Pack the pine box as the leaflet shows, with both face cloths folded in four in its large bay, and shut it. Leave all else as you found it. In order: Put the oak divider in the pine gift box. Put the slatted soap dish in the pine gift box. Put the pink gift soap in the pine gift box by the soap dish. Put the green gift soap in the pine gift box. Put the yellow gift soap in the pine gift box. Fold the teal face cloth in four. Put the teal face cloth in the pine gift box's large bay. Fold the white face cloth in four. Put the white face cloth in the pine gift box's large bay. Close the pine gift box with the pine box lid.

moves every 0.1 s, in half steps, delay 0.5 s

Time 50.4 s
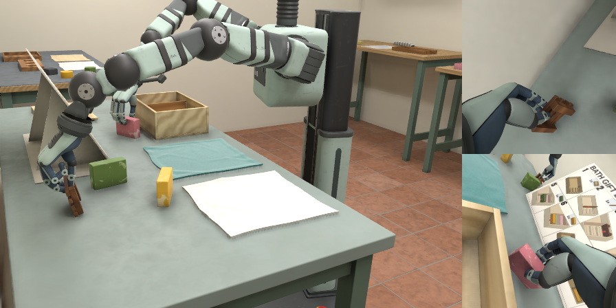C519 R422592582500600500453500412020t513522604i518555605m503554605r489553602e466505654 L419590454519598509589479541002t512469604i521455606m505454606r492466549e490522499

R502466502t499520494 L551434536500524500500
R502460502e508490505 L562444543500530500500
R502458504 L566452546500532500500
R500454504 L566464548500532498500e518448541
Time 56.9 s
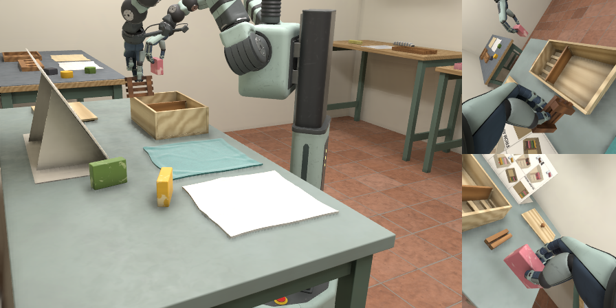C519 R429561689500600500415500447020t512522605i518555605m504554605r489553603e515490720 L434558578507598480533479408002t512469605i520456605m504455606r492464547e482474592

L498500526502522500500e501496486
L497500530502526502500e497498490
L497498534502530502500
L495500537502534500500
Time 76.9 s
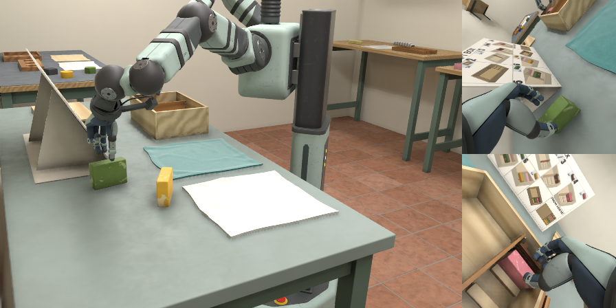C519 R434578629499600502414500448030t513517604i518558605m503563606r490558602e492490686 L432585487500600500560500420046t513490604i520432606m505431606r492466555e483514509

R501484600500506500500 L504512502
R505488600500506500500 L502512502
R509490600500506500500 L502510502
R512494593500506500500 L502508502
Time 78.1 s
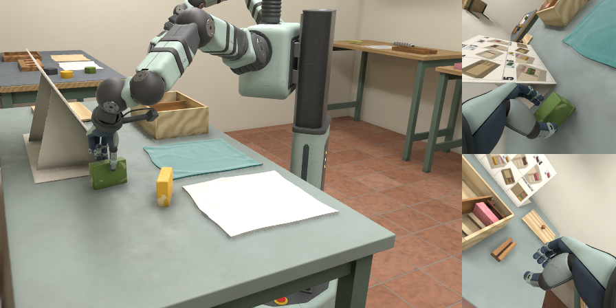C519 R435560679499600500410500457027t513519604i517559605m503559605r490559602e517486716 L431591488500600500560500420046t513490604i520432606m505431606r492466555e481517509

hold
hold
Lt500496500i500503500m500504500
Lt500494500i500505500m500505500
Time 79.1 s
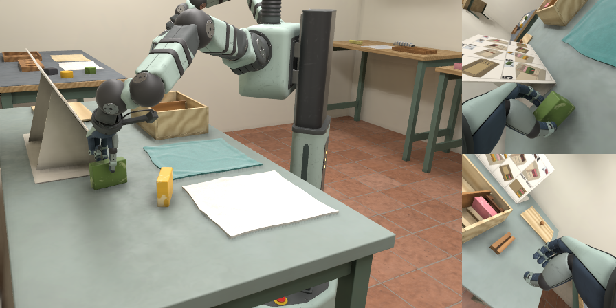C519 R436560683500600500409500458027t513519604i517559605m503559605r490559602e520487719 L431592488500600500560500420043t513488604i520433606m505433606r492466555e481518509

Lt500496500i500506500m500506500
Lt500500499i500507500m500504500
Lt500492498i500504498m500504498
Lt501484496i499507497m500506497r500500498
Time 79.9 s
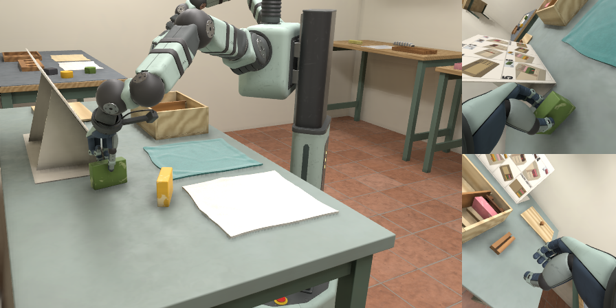C519 R436560683500600500409500458027t513519604i517559605m503559605r490559602e520487719 L431592488500600500560500420022t513481605i520446606m505446606r492466555e481518509

L504484500r500500498
L504468500
L506454499r500500498
L512436505
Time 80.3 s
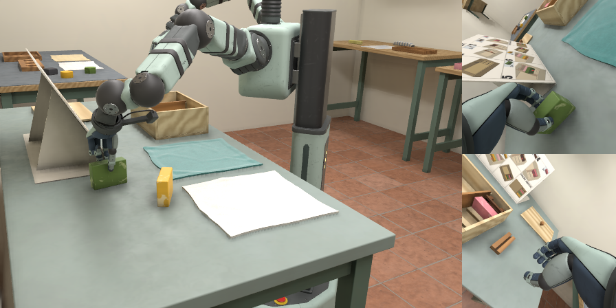C519 R436560683500600500409500458027t513519604i517559605m503559605r490559602e520487719 L431592488500600500560500420020t513479604i520447605m505447605r492466553e481518509

L521424512500502500500r500500498
L534418521500506500500
L547422534500510500500
L556430547500516500500r500499499
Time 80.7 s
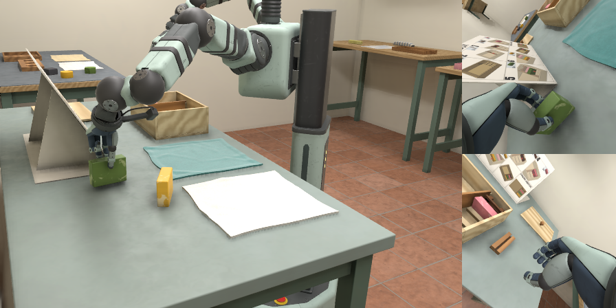C519 R436560683500600500409500458027t513519604i517559605m503559605r490559602e520487719 L432589487500600500560500420020t513479604i519447606m505446605r492466551e482516509

L559444559500520500500
L552460572500524498500e507430556
L538474587500528498500e504434564
L522484596502530500500r500499499e498440566
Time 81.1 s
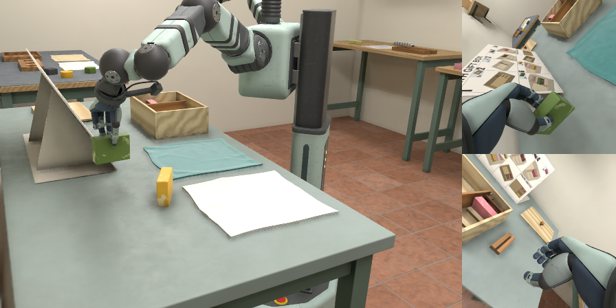C519 R436560683500600500409500458027t513519604i517559605m503559605r490559602e520487719 L435575489500600500559500419020t513479604i519447606m505446605r492466549e485507511

L511492601502528500500e488450567
L503496600500528500500e478460570
L499496602500528500500e484466570
L495494603500526500500e486472569
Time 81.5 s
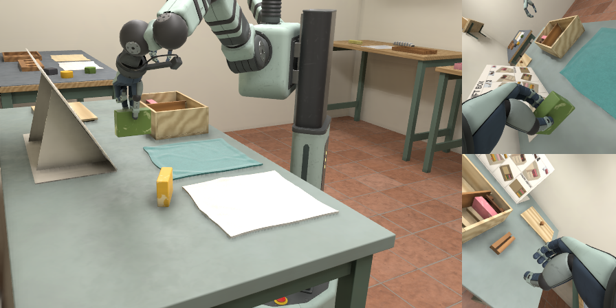C519 R436560683500600500409500458027t513519604i517559605m503559605r490559602e520487719 L446563500500600499548499412020t513479604i519447606m505446605r492465548e486491522

L495494603500526500500
L493496603500526500500
L491496603502528500500
L489496601502528500500
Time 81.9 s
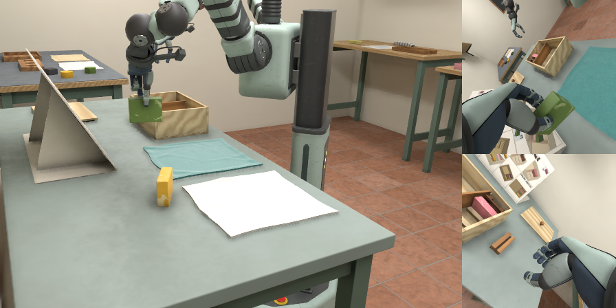C519 R436560683500600500409500458027t513519604i517559605m503559605r490559602e520487719 L449561521500600500529500404020t513479604i519447606m505446605r492464547e484480537

L491496599500528500500
L493498601500528500500
L495498599500528500500e502492544
L497498599502530500500e505494538
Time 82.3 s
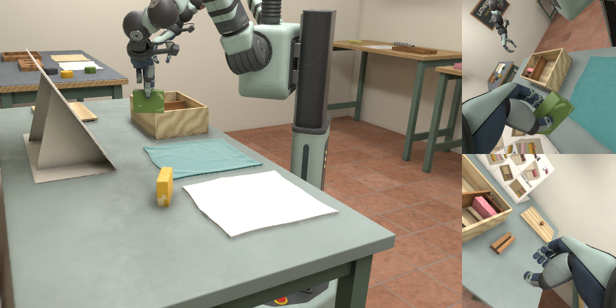C519 R436560683500600500409500458027t513519604i517559605m503559605r490559602e520487719 L448561542500600499510499400020t513479604i519447606m505446605r492464547e481475552

L499496598502532502500e500498544
L503498598500534502500e492504551
L504498596500536500500e492506547
L506500594500536500500e494506529
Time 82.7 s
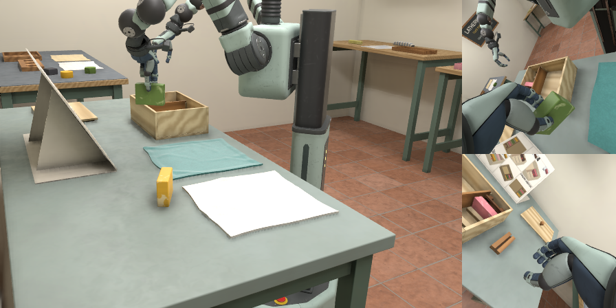C519 R436560683500600500409500458027t513519604i517559605m503559605r490559602e520487719 L445561563500600499489499401020t513479604i519447606m505446605r492464547e478474566

L508500590502536500500e494506523
L508500588502536502500e489510531
L507504586502536500500
L505508584500536500500e479520530
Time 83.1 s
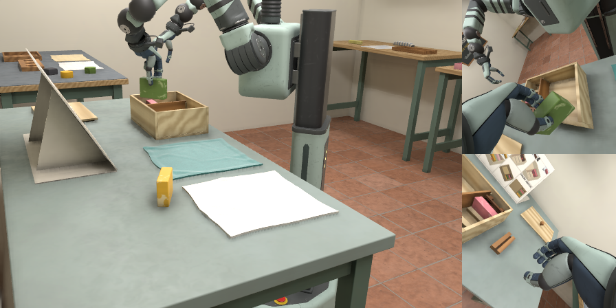C519 R436560683500600500409500458027t513519604i517559605m503559605r490559602e520486719 L445560581500600499470500405020t513479604i519447606m505446605r492464547e479473576

L503508582500536500500e475520518
L501506578500534500500
L498506572502532500500
L497514562502530502500
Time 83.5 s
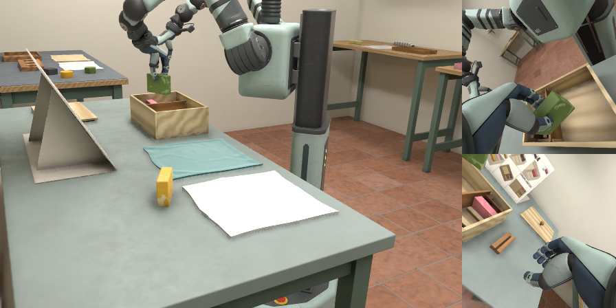C519 R436560684500600500409500458027t513519604i517559605m503559605r490559602e520486719 L446561601500600499446500416020t513479604i519447606m505446605r492464547e478474583

L496522551502526502500
L497522538502518500500
L498516524500512500500
L499510512
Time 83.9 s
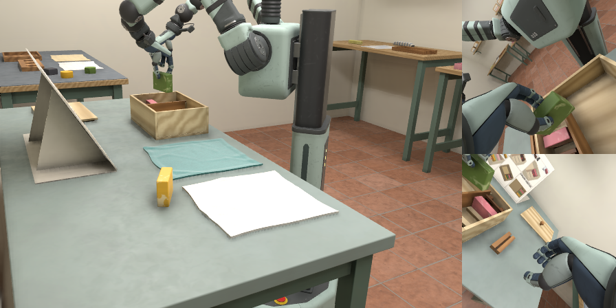C519 R436560684500600500409500458027t513519604i517559605m503559605r490559602e520487719 L447563620500600499424499435020t513479604i519447606m505446605r492464547e473478588

hold
L502500500502500500500
hold
hold
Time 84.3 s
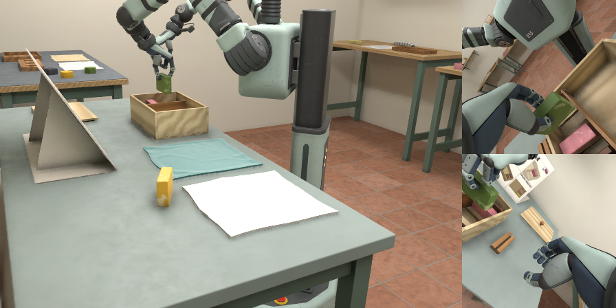C519 R436560684500600500409500458027t513519604i517559605m503559605r490559602e520487719 L446567632500600500413500450020t513479604i519447606m505446605r492464547e467485594

hold
hold
hold
L501498494
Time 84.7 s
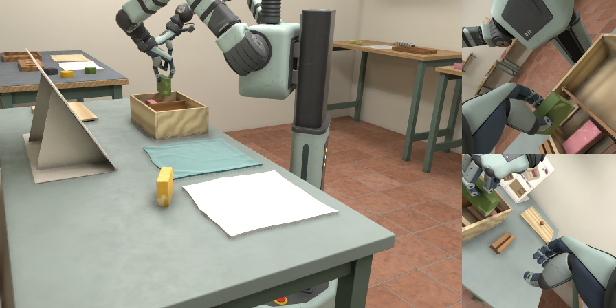C519 R436560684500600500409500458027t513519604i517559605m503559605r490559602e520487719 L445568634500600499412500453020t513479604i519447606m505446605r492464547e466486596

hold
L501500494
hold
Lt501480493i499511496m500508497
hold
L502500500500502500500
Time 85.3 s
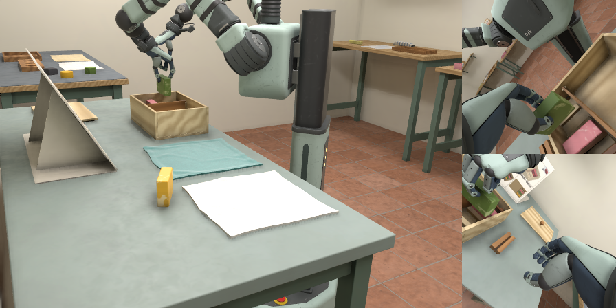C519 R436560684500600500409500458027t513519604i517559605m503559605r490559602e520487719 L445568633500600500412500453020t513479604i519447606m505446605r492464547e466486595

L502504498
L502510498502502498500
L502516498
L502524498502502498500
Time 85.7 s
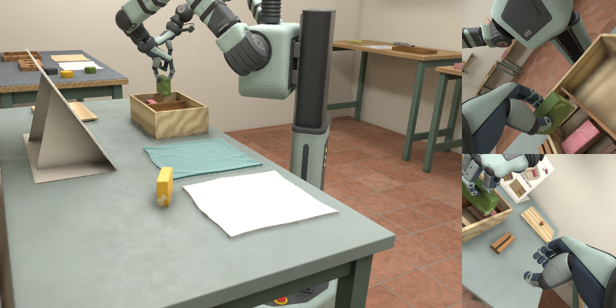C519 R436560684500600500409500458027t513519604i517559605m503559605r490559602e520487719 L445568633500600500412500453020t513479604i520447605m505446605r492464547e466486595

L502530498
L502534498
L504538498
L504538498t503480494m500509497
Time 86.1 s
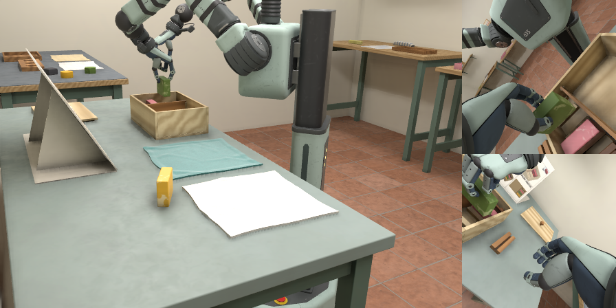C519 R436560684500600500409500458027t513519604i517559605m503559605r490559602e520487719 L445570633501600500411501454019t512479604i520447605m505446605r492464547e465487596

L502536498
L502528498
L502522498
L502514498
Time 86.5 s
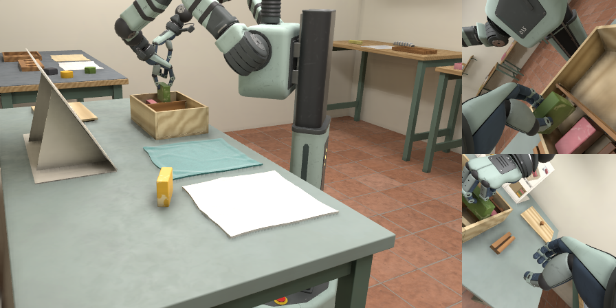C519 R436560684500600500409500458027t513519604i517559605m503559605r490559602e520487719 L445576633502600501411502455019t512479604i520447605m505446605r492464547e463490598

L502510498
hold
hold
L502500498
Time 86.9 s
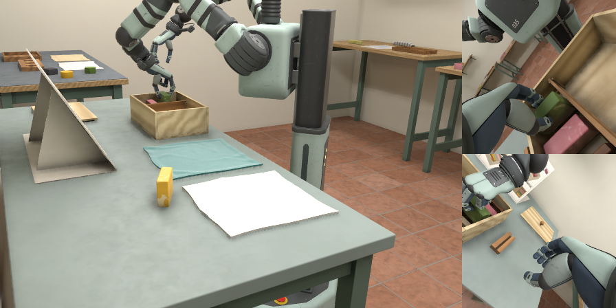C519 R436560684500600500409500458027t513519604i517559605m503559605r490559602e520487719 L445583633502600501411502455020t512479604i520447605m506446606r492464547e461494601

hold
Lt504480494
hold
hold
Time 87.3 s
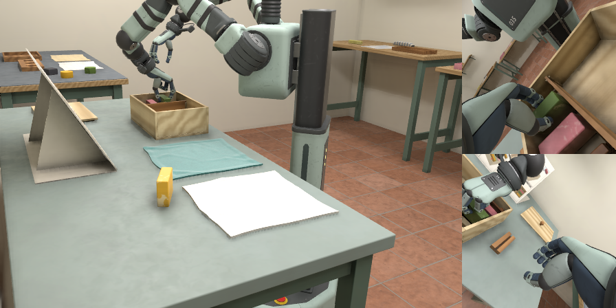C519 R436560684500600500409500458027t513519604i517559605m503559605r490559602e520486719 L445586633502600501411502455020t512479604i520447605m506446606r492464547e461495602

L502502500
L502504502
L502506500
L502510500
L502510498
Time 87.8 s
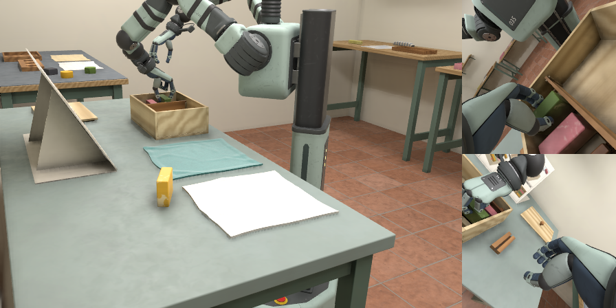C519 R436560684500600500409500458027t513519604i517559605m503559605r490559602e520487719 L445586633502600501411502455020t513479604i520447605m506446606r492464547e461495602

L502510498
L502508498
L502506500
hold
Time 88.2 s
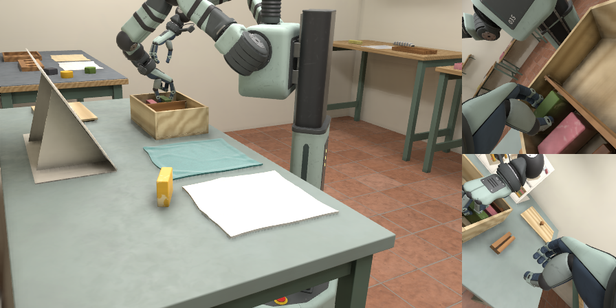C519 R436560684500600500409500458027t513519604i517559605m503559605r490559602e520487719 L445587633502600501411502454020t514479604i520447605m506446606r492464547e461496602

hold
hold
hold
L502500498
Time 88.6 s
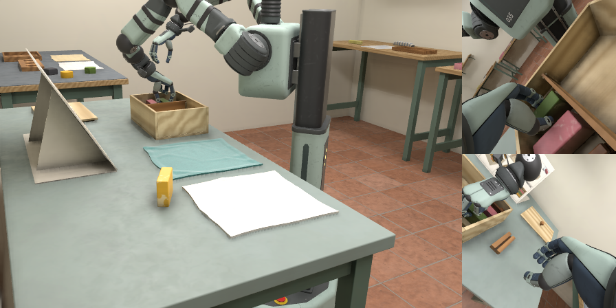C519 R436560684500600500409500458027t513519604i517559605m503559605r490559602e520487719 L445589633502600501411502454020t514479604i520447605m506447606r492464547e460497603

hold
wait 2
L502500498t501489497i499506498m499505498
Lt500501500i500501500m500501500
Li500499500m500499500
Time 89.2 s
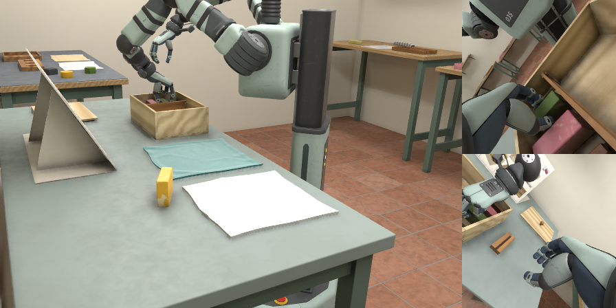C519 R436560684500600500409500458027t513519604i517559605m503559605r490559602e520487719 L445590633502600501411502454020t514479604i520447605m506447606r492464547e460498603

hold
Lt501500500i500499500m500499500
Lt500501500i500499500m500499500
Lt500503500i500497500m500496500
hold
Lt500503500m500498500
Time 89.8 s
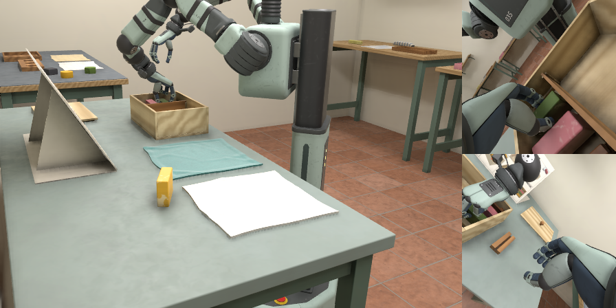C519 R436560684500600500409500458027t513519604i517559605m503559605r490559602e520487719 L445590633502600501411502455022t513480604i520446606m506446606r492464547e460498603

hold
Lt500502500
hold
hold
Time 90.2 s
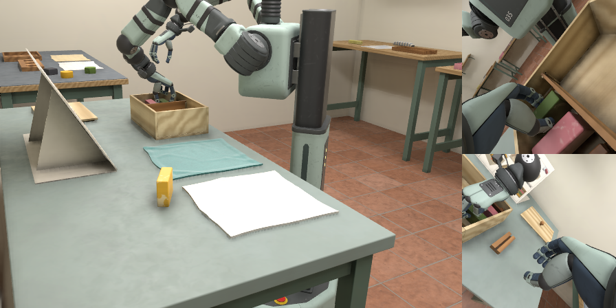C519 R436560684500600500409500458027t513519604i517559605m503559605r490559602e520487719 L445590633502600501411502455025t514482604i520444606m506444606r492464547e460498603

L502494500
L502486500
L502470498t501500500
L502460498t500499500
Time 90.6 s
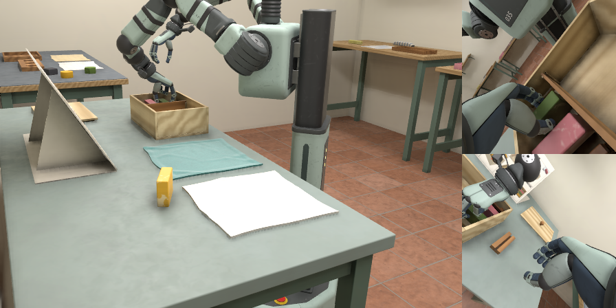C519 R436560684500600500409500458027t513519604i517559605m503559605r490559602e520487719 L445590633502600501411502455030t513484604i520442606m506442606r492464547e460498603

L502454498t500499500
L502458498t499497500i500499500m500499500r500501504
L502466498t499497500r500502506
L502478498r500501507
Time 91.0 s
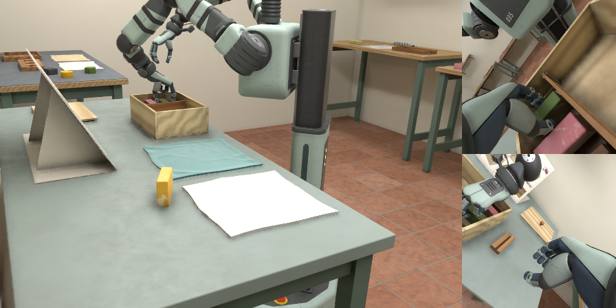C519 R436560684500600500409500458027t513519604i517559605m503559605r490559602e520487719 L445589634502600501411502455030t513484604i520442606m506442606r492464547e460497603

L502490498
L502496498r500500503
hold
hold
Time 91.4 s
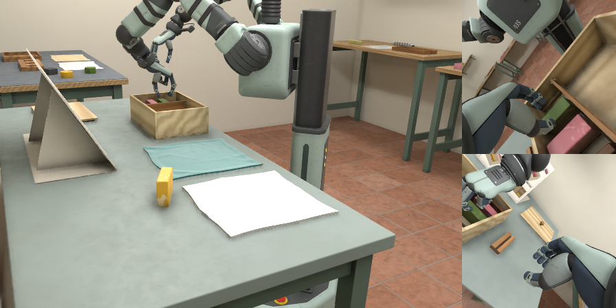C519 R436560684500600500409500458027t513519604i517559605m503559605r490559602e520487719 L445581633502600501411502454030t514484604i520442606m506442606r492464547e462492600

L503496492500496500500t500501500i500498499m499498499
L503490486500492500500t500505500i500495499m499495499
L504482476500486500500t500508500i500491500m500492500
L505476465500480500500t500508500m500493500
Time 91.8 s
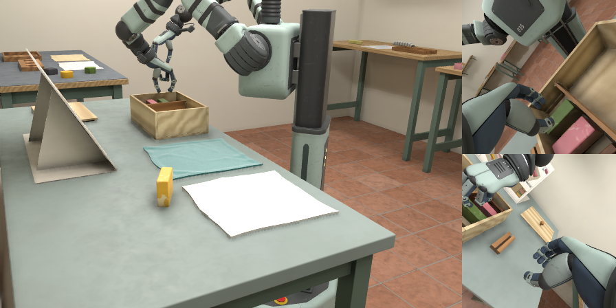C519 R436560684500600500409500458027t513519604i517559605m503559605r490559602e520487719 L445577633502600501411502455028t513481604i520441606m506441606r492466555e463491599

L508470455498474502500m500495500
L507464447498470502500
L509460439498466502500
L508460433500462500500
L508468431500462500500
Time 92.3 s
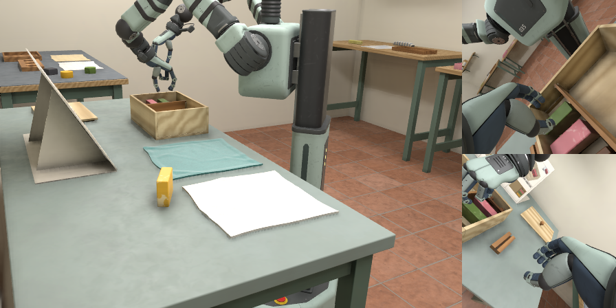C519 R436560684500600500409500458027t513519604i517559605m503559605r490559602e520487719 L445576631502600501414502450036t513485604i520436605m505436605r492466555e464489597

L508476429498462500500
L510486429498462500500
L512492429498464500500
L512496427500464500500
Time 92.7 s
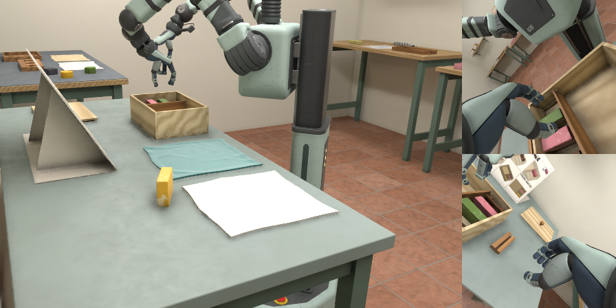C519 R436560684500600500409500458027t513519604i517559605m503559605r490559602e520487719 L447569621500600500426500432046t513490604i520432605m505431605r492466555e471480591

L512498425500462500500
L512500425500462500500e516490479
L512500425498464500500e508496495
L512500427498464500500e496502504
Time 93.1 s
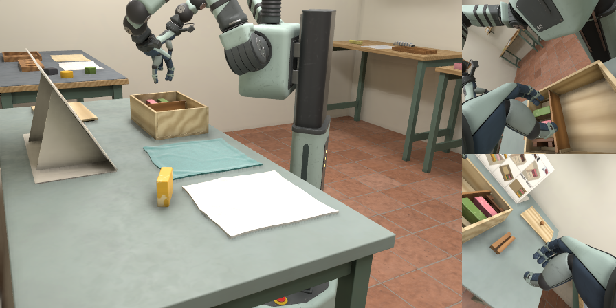C519 R436560684500600500409500458027t513519604i517559605m503559605r490559602e520487719 L448564608500600500445500417046t513490604i520432605m505431605r492466555e479473582

L512500427500462500500e494502497
L513500423500462500500e489504491
L513500421500462500500e492504479
L513498419498464500500e501500468
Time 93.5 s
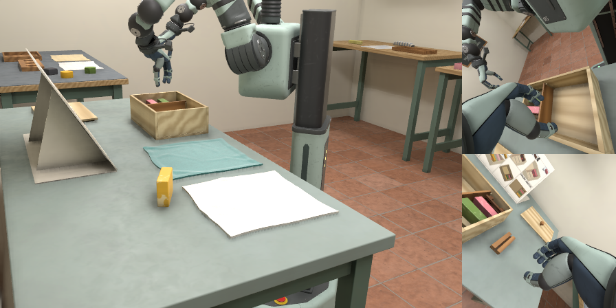C519 R436560684500600500409500458027t513519604i517559605m503559605r490559602e520487719 L450563591500600500473500404046t513490604i520432605m505431605r492466555e484470576

L513500421498464498500e506498459
L515500420500462498500e495504464
R502500500 L513498421500462500500e491508465
L513498417498462500500e498504458
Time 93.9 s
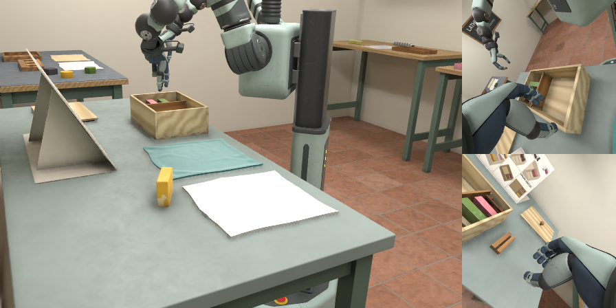C519 R436560684500600500409500458027t513519604i517559605m503559605r490559602e520487719 L452563576500600500500500400046t513490604i520432605m505431605r492466555e484471575

L513500417498464500500e510502451
L515500418500462500500e516504450
L515498418500462500500e506510455
L513496417500462500500e496512458
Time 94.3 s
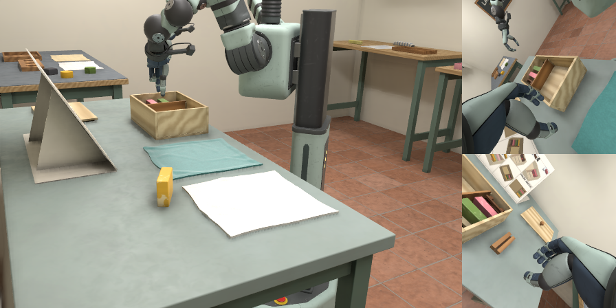C519 R436560683500600500409500458027t513519604i517559605m503559605r490559602e520487719 L454563559501600500527500404046t513490604i520432605m505431605r492466555e484471567

L513498415498462500500e502512454
L515500416498464500500e516510452
L517500414500462500500
L519498414500462500500e518514454
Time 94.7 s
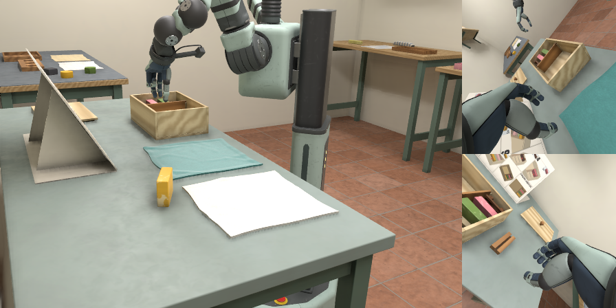C519 R436560683500600500409500458027t513519604i517559605m503559605r490559602e520487719 L456563544500600500549500413046t513490604i520432605m505431605r492466555e485472557

L516500412500462500500e504520455
L514502410498462500500e506522455
L514504410498462500500e514520455
L516508410498462500500e510526453
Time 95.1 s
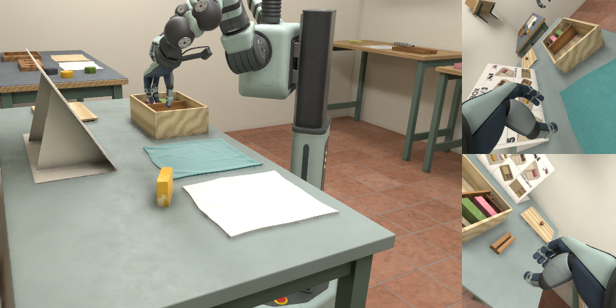C519 R436560683500600500409500458027t513519604i517559605m503559605r490559602e520487719 L458563526501600500571500429046t513490604i520432605m505431605r492466555e487474548

L518514408500462500500e500534450
L520522408500462500500e495542448
L518528410498464500500e494546450
L517540418498468500500e494550452
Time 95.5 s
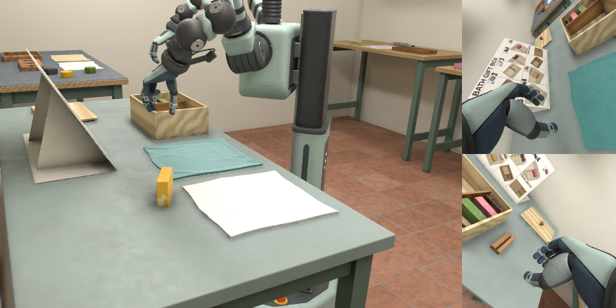C519 R436560683500600500409500458027t513519604i517559605m503559605r490559602e520487719 L460563507501600501587500451046t513490604i520432605m505431605r492466555e490477537

L514550431498472500500e494550454
L510556455498482502500e493544462
L508554477498490500500e488540473
L505542492e484532483
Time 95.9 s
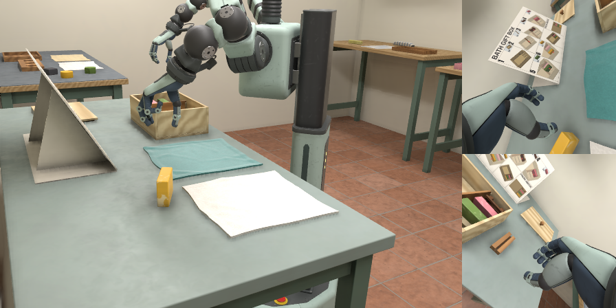C519 R436560683500600500409500458027t513519604i517559605m503559605r490559602e520487719 L464567485501600501598499480046t513490604i520432605m505431605r492466555e491484527

L504526498498498500500e487524489
L502512500
hold
hold
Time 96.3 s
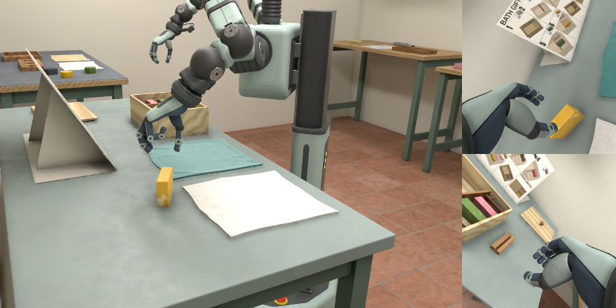C519 R436560683500600500409500458027t513519604i517559605m503559605r490559602e520487719 L466577471500600501600500499046t513490604i520432605m505431605r492466555e490494517

hold
hold
hold
hold
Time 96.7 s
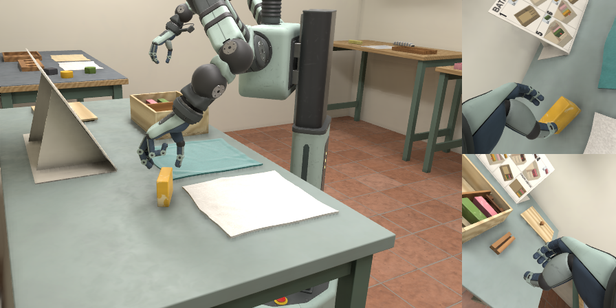C519 R436560683500600500409500458027t513519604i517559605m503559605r490559602e520487719 L466583469501600500600499502046t513490604i520432605m505431605r492466555e487499515

L502498504
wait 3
L502500502
L502506502
L502516500
L502522500
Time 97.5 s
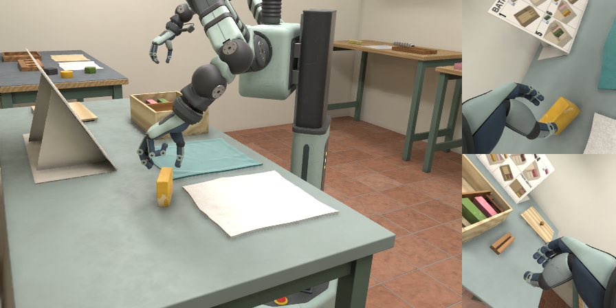C519 R436560683500600500409500458027t513519604i517559605m503559605r490559602e520487719 L466583470501600500600499502046t513490604i520432605m505431605r492466555e487499515

L502524500
L504524500
L502518502
L502512502
hold
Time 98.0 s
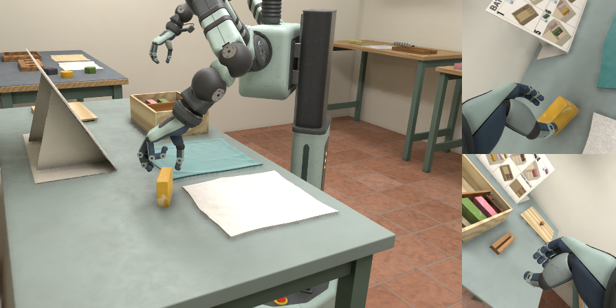C519 R436560683500600500409500458027t513519604i517559605m503559605r490559602e520487719 L466586470501600500600499502046t513490604i520432605m505431605r492466555e487500515

hold
hold
Lt500495500i500504500m500503500
Lt500494500i500505500m500505500
